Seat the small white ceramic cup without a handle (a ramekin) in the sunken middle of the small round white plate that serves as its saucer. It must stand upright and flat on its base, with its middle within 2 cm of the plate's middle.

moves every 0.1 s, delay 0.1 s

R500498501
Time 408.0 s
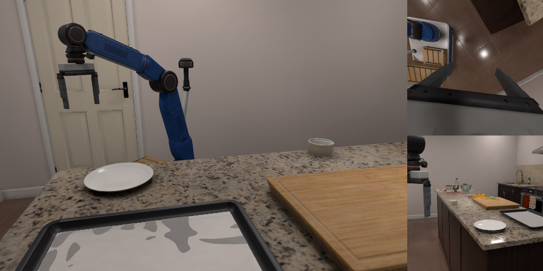C517 R369543521499600500445499416128

R509498500
R524499498
R540499496499501499500
R549500495
R554500494499501499500
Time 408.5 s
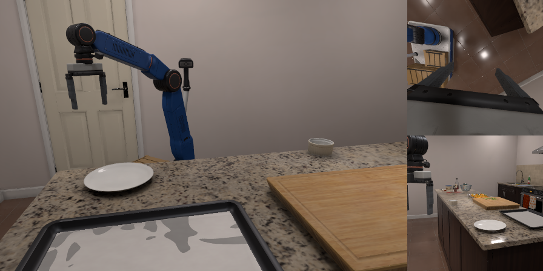C517 R381544519500600500444499417128

R555501493499501499500
R555501493499502499500
R555500493499502498500
R556500493
R555500493499501498500
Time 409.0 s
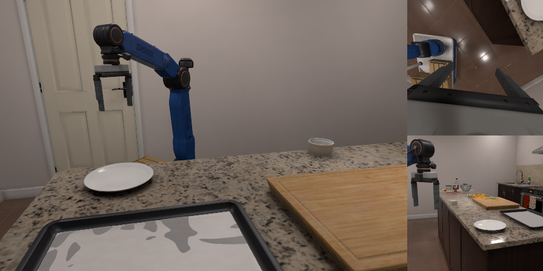C517 R410545515500600499442499418128

R555500493498502498500
R555500493498502498500
R556500493499502498500
R556500493499501498500
R556500493498501497500
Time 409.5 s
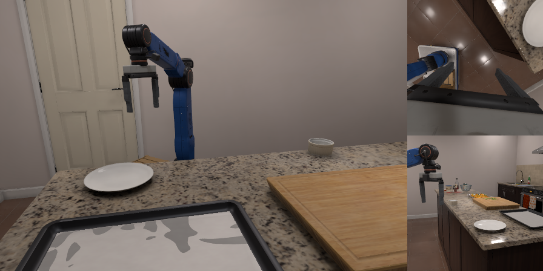C517 R439546511502600497440499420128

R556500493498502497500
R555500492
R555500492499502498500
R556501493499502497500
R556500493499502497500
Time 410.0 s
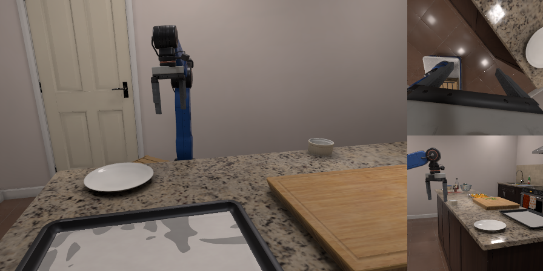C517 R468547506504600495437498422128

R556500492498502498500
R556500492498502498500
R555500493499502497500
R555501492499502497500
R556501492
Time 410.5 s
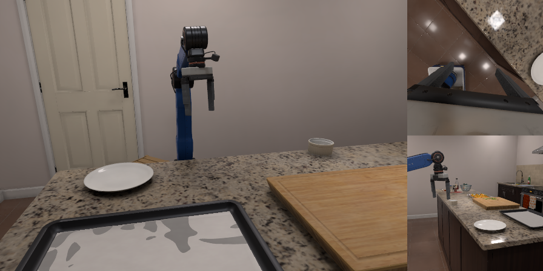C517 R500548502506600492434498425128

R556500492499501498500
R556500492499502497500
R555500492
R556501492499501498500
R556501492498501498500
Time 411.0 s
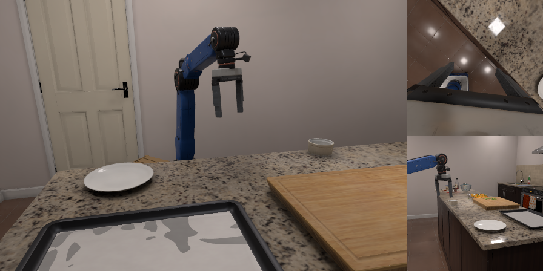C517 R527549498508599491432499427128

R556500492498502498500
R556500492499502498500
R556501492
R555501493499501498500
R555502492499501498500
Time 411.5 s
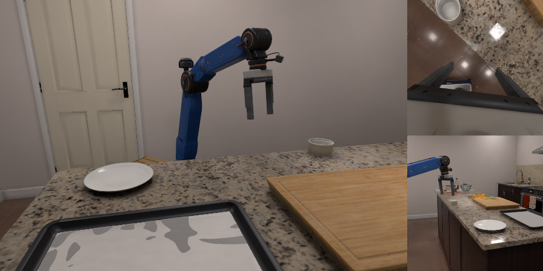C517 R556551494509599489430498428128

R555502492499501498500
R555504492
R555505493
R554508492
R554510492
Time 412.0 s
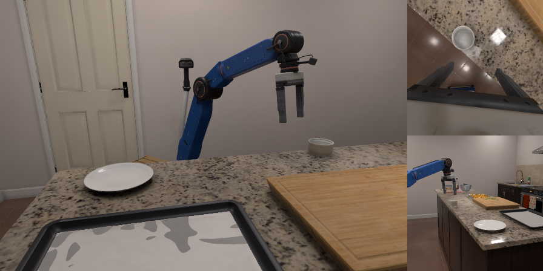C517 R588554489510599488429499429128

R549513493
R542517493
R528516495
R515513498
R505505500499501499500
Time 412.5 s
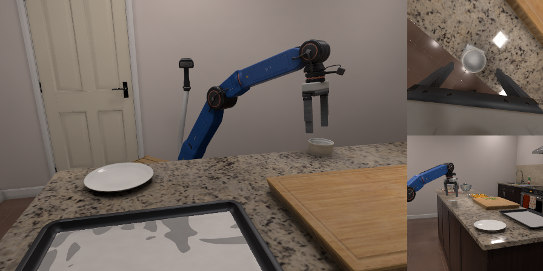C517 R606562485511599488429499429128

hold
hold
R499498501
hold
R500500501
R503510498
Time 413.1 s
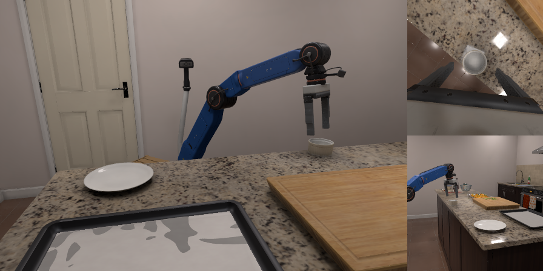C517 R607564485511599487429499430128

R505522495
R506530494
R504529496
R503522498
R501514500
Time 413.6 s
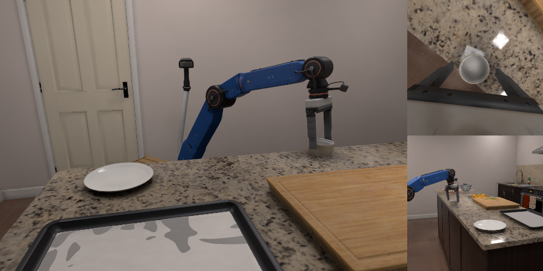C517 R610577482511599488429499430128

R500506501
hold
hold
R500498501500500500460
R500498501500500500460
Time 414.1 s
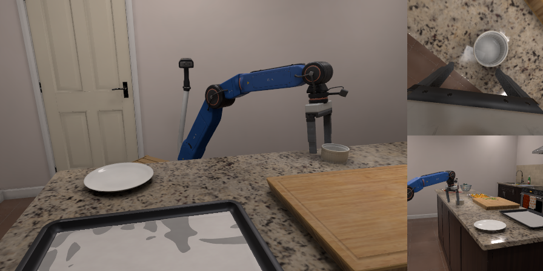C517 R610580482511599487429499430128

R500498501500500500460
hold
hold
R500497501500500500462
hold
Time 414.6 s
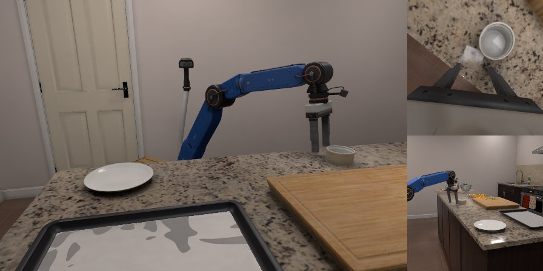C517 R610580482511599488429499430088

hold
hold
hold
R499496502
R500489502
